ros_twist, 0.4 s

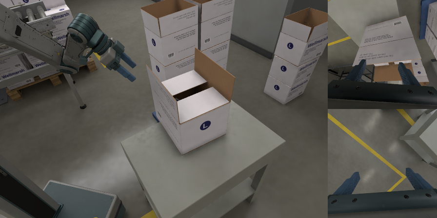R 724 -239 356, 0 0 -100, 0 100 0, 110. L 478 375 397, 52 18 -83, -33 94 0, 76. Camera 797 -204 821, -25 67 -70, 96 25 -11

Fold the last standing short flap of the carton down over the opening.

right_twist: {linear: {x: 0.000, y: 0.000, z: 0.000}, angular: {x: 0.00, y: 0.00, z: 0.00}}
right_gripper: {position: 0.110}
left_twist: {linear: {x: -0.002, y: -0.001, z: 0.002}, angular: {x: 0.00, y: 0.00, z: 0.00}}
left_gripper: {position: 0.076}
